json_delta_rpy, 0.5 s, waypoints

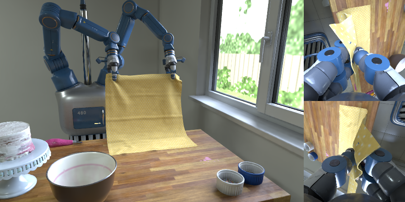R 298 143 325, 42 0 -91, -90 -7 -42, 0, tips 0 -4 116, 18 9 120, -18 8 120. L 300 472 325, 42 0 -91, 91 -8 42, 0, tips 0 6 116, 16 -9 120, -18 -8 120. Camera 1453 34 469, -94 26 -23, 26 96 1

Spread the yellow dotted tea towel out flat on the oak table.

{"right": {"position": {"x": -11.7, "y": -4.1, "z": 97.7}, "rotation": {"roll": -0.8, "pitch": -2.3, "yaw": 1.9}, "thumb": {"thumb_x": 0.0, "thumb_y": 4.3, "thumb_z": -2.7}, "index": {"index_x": -2.6, "index_y": -4.4, "index_z": -1.8}, "middle": {"middle_x": 3.4, "middle_y": -3.7, "middle_z": -1.3}}, "left": {"position": {"x": -12.4, "y": -3.2, "z": 97.5}, "rotation": {"roll": 0.7, "pitch": -2.7, "yaw": -1.8}, "thumb": {"thumb_x": 0.0, "thumb_y": -5.5, "thumb_z": -3.3}, "index": {"index_x": -0.6, "index_y": 3.2, "index_z": -2.2}, "middle": {"middle_x": 2.0, "middle_y": 3.1, "middle_z": -1.6}}}
